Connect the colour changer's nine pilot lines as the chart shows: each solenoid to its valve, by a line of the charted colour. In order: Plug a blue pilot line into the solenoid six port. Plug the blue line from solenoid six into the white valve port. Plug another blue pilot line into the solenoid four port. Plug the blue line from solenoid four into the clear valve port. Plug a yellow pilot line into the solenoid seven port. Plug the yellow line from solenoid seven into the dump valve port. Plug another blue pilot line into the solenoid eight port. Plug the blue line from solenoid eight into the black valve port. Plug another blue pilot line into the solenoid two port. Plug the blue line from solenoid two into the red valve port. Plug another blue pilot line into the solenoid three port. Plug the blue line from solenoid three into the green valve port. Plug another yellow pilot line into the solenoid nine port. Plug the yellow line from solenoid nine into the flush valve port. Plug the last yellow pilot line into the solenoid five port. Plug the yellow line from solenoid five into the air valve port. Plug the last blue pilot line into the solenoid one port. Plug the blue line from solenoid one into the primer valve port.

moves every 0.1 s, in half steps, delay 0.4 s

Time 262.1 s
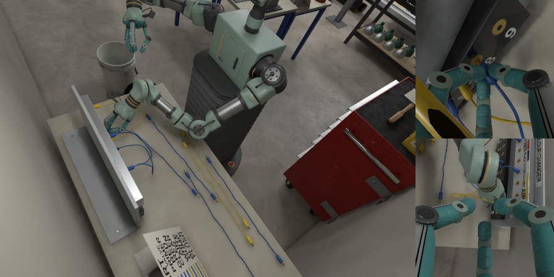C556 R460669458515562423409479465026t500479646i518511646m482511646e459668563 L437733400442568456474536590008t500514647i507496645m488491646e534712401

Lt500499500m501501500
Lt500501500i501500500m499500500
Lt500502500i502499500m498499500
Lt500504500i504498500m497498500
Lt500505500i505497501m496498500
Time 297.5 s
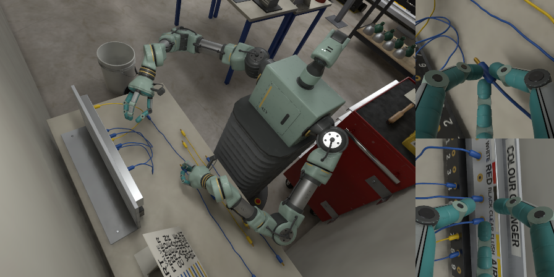C556 R467685384479554419410457494026t500479647i518510647m481511646e504675494 L522731357453569555588536530011t500515646i509494644m487492647e611713299

L468488488488452485500
L468490488490452487500
L466490486493450491500
L466492486493450493500
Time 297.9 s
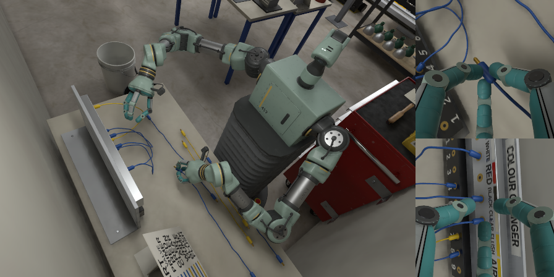C556 R467685384479554419410457494026t500479647i518510647m481511646e505675494 L517728356449578535582533546011t500515646i509494644m487492647e602708300

L466494486496450497500
L468496486496450500500
L468498486497450506500
L470500486495450511500
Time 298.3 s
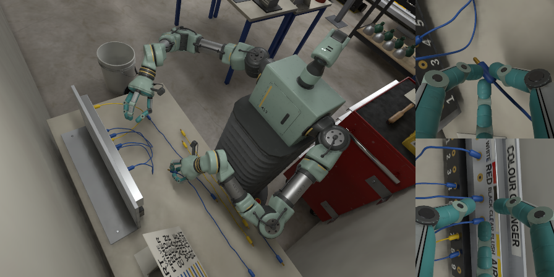C556 R467685384479554419410457494026t500479647i518510647m481511646e505675494 L511727353448584517570530565011t500515646i509494644m487492647e594702302

L470504486496450513500
L470508488494452515500
L470508488492452519500
L472508487491454521500
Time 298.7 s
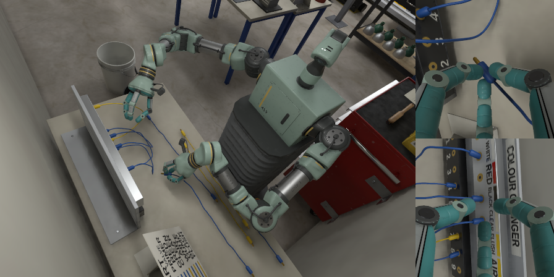C556 R467685384479554419410457494026t500479647i518510647m481511646e504675494 L505727350447585501550531581011t500515646i509494644m487492647e587699307

L472508487489454522500e481540561
L472510485487456522500e486556578
L470512484484458520500e487562590
L463516476484462518500e486548582
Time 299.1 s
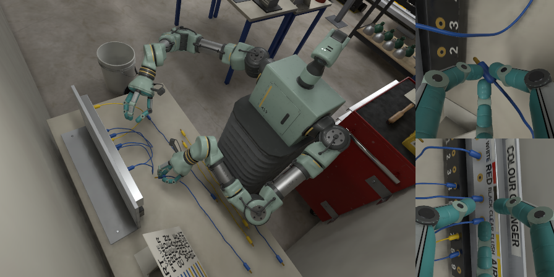C556 R467685384479554419410457494026t500479647i518510647m481511646e505675494 L499728347442579481521537590011t500515646i509494644m487492647e583702314

L456520469486470514500t500496498i499501500m503504498e484528566
L454518467491480509500t500495498m504504498e484512548
L460514471i498501499m505505497e488504532
L475506481t500495498i497502499e490500519
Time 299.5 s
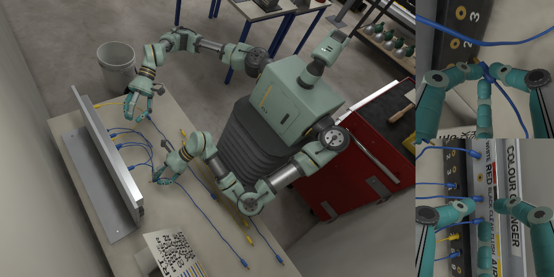C556 R467685384479554419410457494026t500479647i518510647m481511646e504675494 L495730345441572464498543590011t500515646i509494644m487492647e581709323

L489502489m507505497
Lt500498499i501500500m504504497
Li502499501m504504498
hold
